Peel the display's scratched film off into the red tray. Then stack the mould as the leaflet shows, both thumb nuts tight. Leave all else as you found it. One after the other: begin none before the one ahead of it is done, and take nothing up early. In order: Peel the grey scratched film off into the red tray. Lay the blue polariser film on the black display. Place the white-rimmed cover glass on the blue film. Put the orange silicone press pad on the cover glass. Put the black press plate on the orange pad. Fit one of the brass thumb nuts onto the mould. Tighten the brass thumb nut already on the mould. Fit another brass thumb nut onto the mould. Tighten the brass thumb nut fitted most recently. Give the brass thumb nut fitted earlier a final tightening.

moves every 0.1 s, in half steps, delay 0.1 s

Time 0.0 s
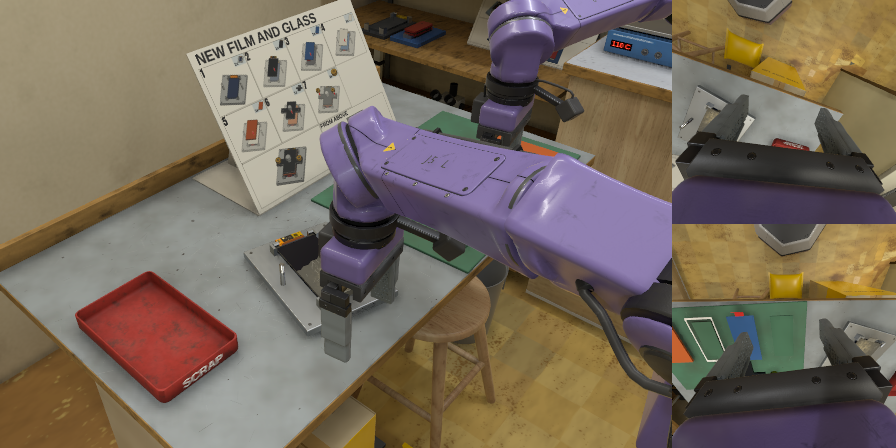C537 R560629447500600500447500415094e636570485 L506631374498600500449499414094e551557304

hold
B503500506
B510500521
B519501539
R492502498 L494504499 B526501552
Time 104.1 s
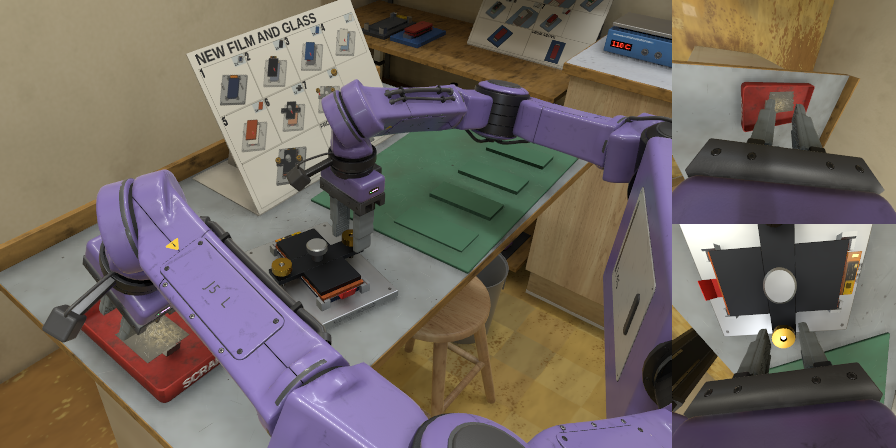C537 R506654444500600500439500579029e571621492 L440629377463586535435449556026e519592298

hold
R500498500500508500500
R500498500500544500500
R500500500500588500500e507472508
R500500500500620500500e507464508 Le500500500
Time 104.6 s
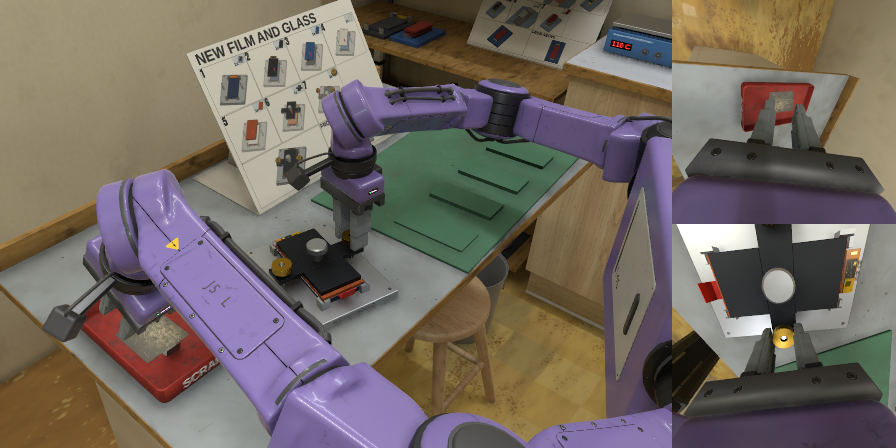C537 R507654444500600500445500583029e571621492 L440629377463586535435449556026e519592298

R500500500500632500500e510460508
R500500500500634500500e509458506
R500498500500636500500e507456504
R500498500500636500500e506458501
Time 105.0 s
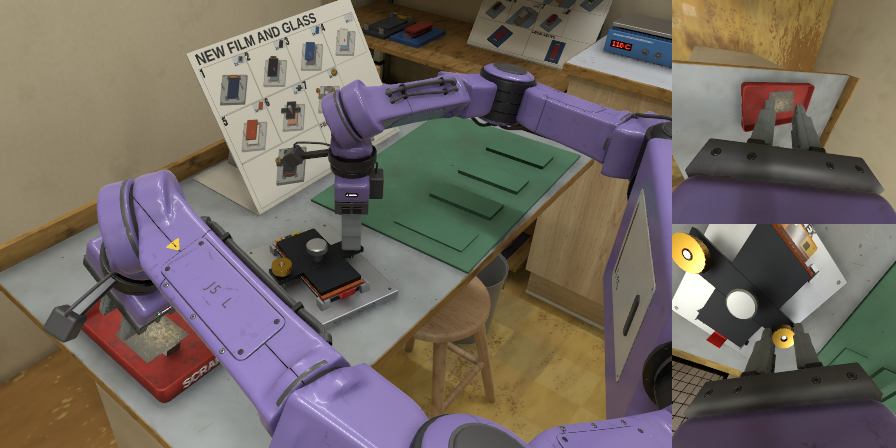C537 R507654444500600500515500599029e572614493 L440629377463586535435449556026e519593298

R500498500500636500500e508456502
R500498500500634500500e508456500
R500498500500634500500e507456497
R500498500500636500500e507458495
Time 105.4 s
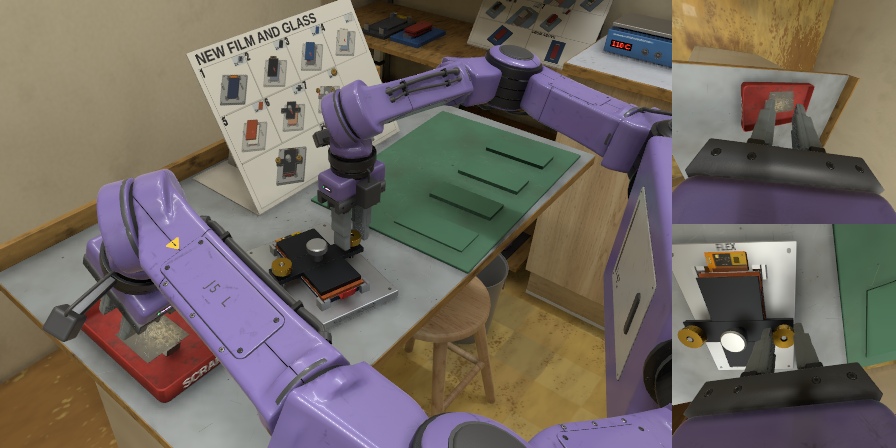C537 R508654443500600500582500557029e573606493 L440629377463586535435449556026e519592298

R500498498500636500500e506456493
R500498498502636500500e506456491
R500498498500634500500e506456489
R500498498500636500500e507456487
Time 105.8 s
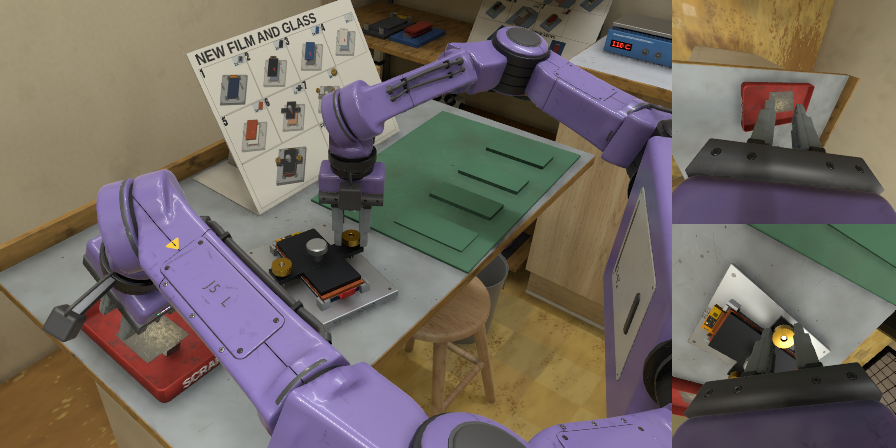C537 R508654442500600500598500479029e574599492 L440629377463586535435449556026e519592298

R500498498500636500500e507456487
R500498500500636500500e505456485
R500498500500634500500e506456483
R500498500500634500500e507456479
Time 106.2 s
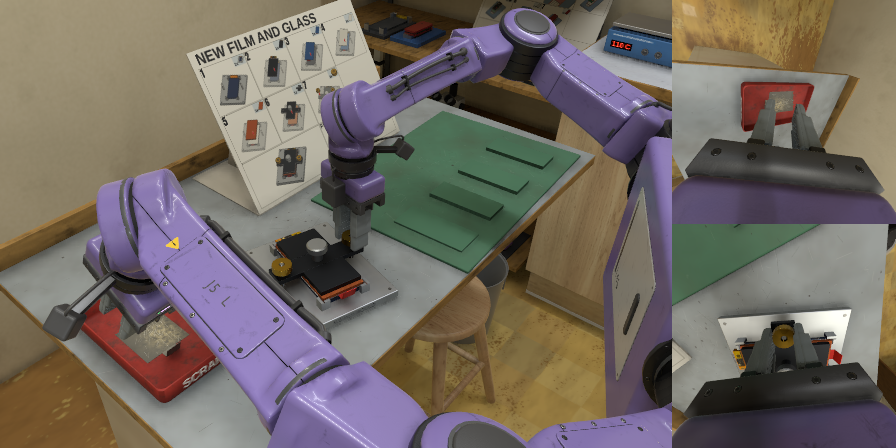C537 R507654442500600500552500415029e576592490 L440629377463586535435449556026e519592298

R500498500500636500500e507456477
R500498500500636500500e505454475
R500498500500636500500e506454473
R502498500500636500500e506454471
